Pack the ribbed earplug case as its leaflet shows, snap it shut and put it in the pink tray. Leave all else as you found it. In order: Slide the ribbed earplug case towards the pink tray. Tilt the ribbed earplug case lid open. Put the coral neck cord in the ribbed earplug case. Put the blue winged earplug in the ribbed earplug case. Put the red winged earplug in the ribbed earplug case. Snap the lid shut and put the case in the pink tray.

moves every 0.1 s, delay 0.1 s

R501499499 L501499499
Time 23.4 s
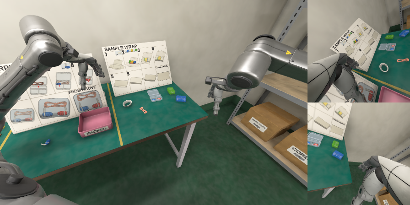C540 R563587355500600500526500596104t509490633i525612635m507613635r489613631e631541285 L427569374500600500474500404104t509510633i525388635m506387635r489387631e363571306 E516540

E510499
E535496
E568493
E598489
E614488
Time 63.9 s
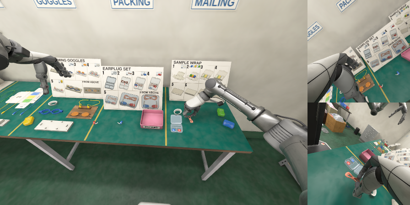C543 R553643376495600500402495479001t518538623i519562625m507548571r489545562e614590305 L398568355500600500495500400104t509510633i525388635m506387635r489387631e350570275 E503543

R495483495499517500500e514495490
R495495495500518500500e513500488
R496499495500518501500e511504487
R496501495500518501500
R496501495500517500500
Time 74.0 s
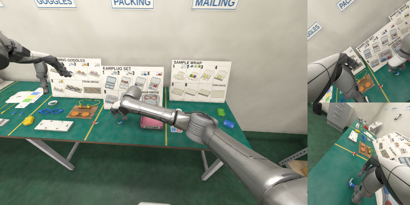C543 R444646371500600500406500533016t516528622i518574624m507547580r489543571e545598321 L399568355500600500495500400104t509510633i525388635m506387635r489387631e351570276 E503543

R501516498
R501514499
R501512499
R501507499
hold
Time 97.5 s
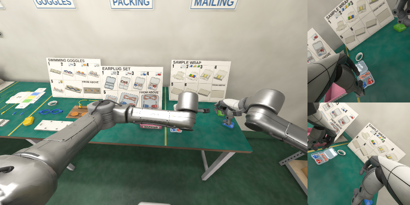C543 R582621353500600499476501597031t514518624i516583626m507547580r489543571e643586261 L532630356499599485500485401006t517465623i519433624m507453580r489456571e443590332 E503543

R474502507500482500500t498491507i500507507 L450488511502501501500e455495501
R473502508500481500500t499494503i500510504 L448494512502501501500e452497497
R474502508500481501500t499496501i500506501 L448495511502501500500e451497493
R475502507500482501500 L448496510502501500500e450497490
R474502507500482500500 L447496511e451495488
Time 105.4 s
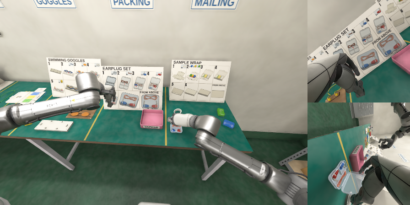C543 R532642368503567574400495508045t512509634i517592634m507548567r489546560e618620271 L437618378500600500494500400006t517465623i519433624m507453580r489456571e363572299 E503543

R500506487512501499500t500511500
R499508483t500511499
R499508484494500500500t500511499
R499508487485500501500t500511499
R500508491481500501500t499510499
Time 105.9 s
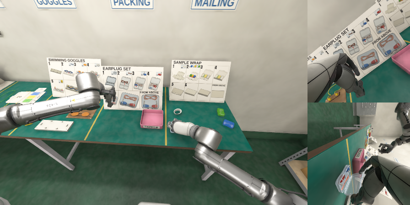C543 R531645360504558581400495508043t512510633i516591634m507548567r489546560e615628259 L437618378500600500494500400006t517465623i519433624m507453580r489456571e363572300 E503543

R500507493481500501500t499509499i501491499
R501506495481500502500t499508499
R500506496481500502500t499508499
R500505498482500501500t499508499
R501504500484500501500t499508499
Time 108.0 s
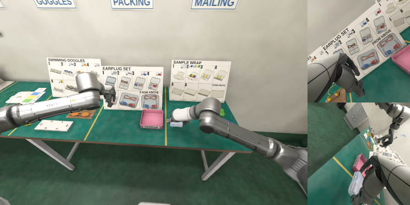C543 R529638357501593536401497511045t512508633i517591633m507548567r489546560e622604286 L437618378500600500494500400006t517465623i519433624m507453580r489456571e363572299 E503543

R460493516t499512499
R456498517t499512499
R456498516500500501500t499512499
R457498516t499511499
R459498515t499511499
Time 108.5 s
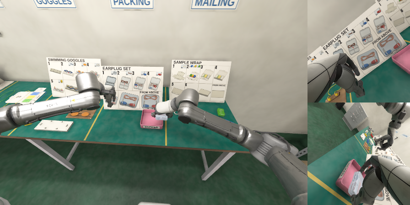C543 R506634366501594534401497510045t512508633i517591633m507548567r489546560e605605302 L437619378500600500494500400006t517465623i519433624m507453580r489456571e363572299 E503543

R467499512t499512499
R476500509t499512500
R486504504t499512500
R495507501t499512500
R500505500t500512499
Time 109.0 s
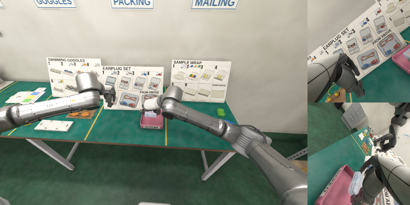C543 R491635371501594534401497510045t512508633i517591633m507548567r489546560e590606310 L437619378500600500494500400006t517465623i519433624m507453580r489456571e364572299 E503543

Rt500512499
Rt500512499
Rt500511499
R501501499t500511499
R504508499t500512499
R506516499501499500500t500512500
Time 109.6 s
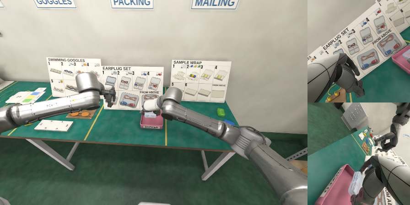C543 R491637371500594535401497510045t512508633i517591633m507548567r489546560e589607309 L437618378500600500494500400006t517465623i519433624m507453580r489456571e363572299 E503543

R506522499t500512500
R504523499t500512500
R502518499t500512499
R501513499t500512499
R501509499t500512499
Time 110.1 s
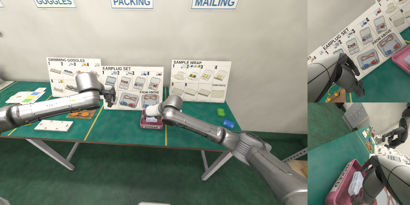C543 R493648371500594535400497509045t512508633i517591633m507548567r489546560e590611306 L437618378500600500494500400006t517465623i519433624m507453580r489456571e363572299 E503543

R501507499t500511499
Rt500511500
Rt500511500
Rt500512500
Rt500512499
Rt500512499
Rt500512499
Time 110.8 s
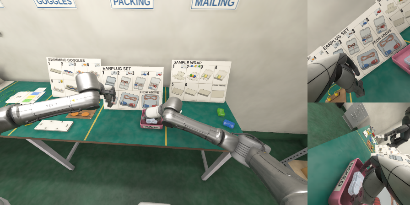C543 R493650371500593536400497509045t512508633i517591633m507548567r489546560e590613305 L437618378500600500494500400006t517465623i519433624m507453580r489456571e363572299 E503543

Rt500509500i500492500
Rt500503500i500497500
Rt500500501i500500501
Rt500499501i500501501
Ri500501502
Rt500499500
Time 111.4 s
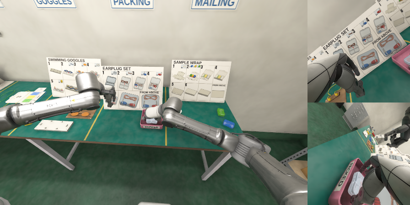C543 R493650371500593536400497509048t511507634i517594634m507548567r489546560e590613304 L437618378500600500494500400006t517465623i519433624m507453580r489456571e363572299 E503543

Rt499497500i500502501
Rt499495500i500505500m500499504r500499503
Rt500497500m500499506r500499506
Rm500500507r500499506
R500498499m500500507r500499506
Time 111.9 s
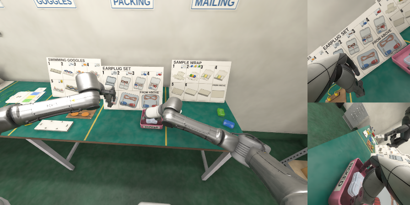C543 R493650371500593535400497509054t511503634i517599635m507547572r489545565e590613304 L437618378500600500494500400006t517465623i519433624m507453580r489456571e363572299 E503543

R500490499m500500506r500499505
R501480499m500499505r500499504
R501470499
R501463498499500500500t500499500i500501500m500500501
R501459495495500500500t499496500i499505500
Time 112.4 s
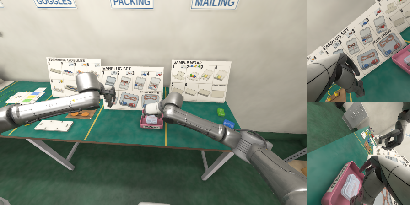C543 R493643371500593536400497509053t511503634i517599635m507547580r489544571e591610307 L437618378500600500494500400006t517465623i519433624m507453580r489456571e363572299 E503543

R500458491491500500500t499492500i500508500e498477517
R499461488487500500500t498490500i500508500
R499468486484500500500i500506499
R500472486484500500500
R500475487485500501500
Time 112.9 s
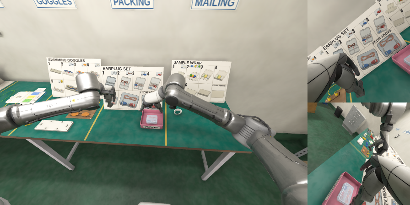C543 R493621365500599516400499510070t509492634i516608635m507547580r489544571e591598315 L437619378500600500494500400006t517465623i519433624m507453580r489456571e363572299 E503543

R500480489488500501500
R500486492491500500500
R501492495
hold
hold
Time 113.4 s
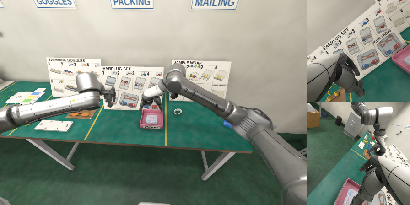C543 R493614360500600500400500510068t509492634i516606636m507547580r489544571e589592319 L437619378500600500494500400006t517465623i519433624m507453580r489456571e363572299 E503543

hold
hold
hold
hold
hold
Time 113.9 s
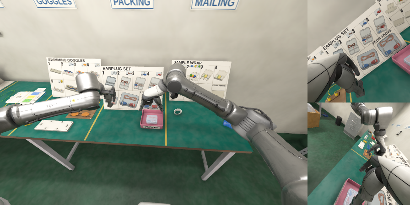C543 R493614360500600500400500510068t509492634i516606636m507547580r489544571e589591319 L437619378500600500494500400006t517465623i519433624m507453580r489456571e363572299 E503543

hold
hold
hold
hold
hold
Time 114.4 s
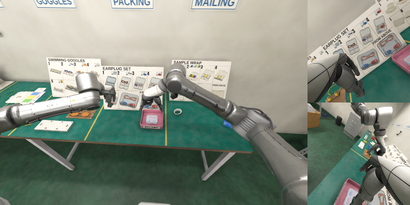C543 R493614360500600500400500510068t509492634i516606636m507547580r489544571e589591319 L437619378500600500494500400006t517465623i519433624m507453580r489456571e363572299 E503543

done
